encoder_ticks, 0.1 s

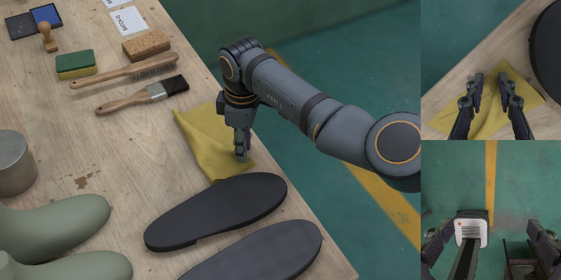R joints 51 0 56 0 -107 0, 641 -216 1015, 0 0 -100, 0 -100 0, 106. L joints 5 56 77 56 -88 -141, 429 549 922, 0 0 -100, -77 64 0, 24. Torso joints 822. Camera -185 854 1694, 63 -24 -74, -41 -91 -6
2629,2048,2681,2048,834,2048,106,2106,2685,2924,2681,1051,448,24,822

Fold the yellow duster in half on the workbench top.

2629,2048,2682,2048,834,2048,106,2113,2681,2927,2676,1043,451,25,822
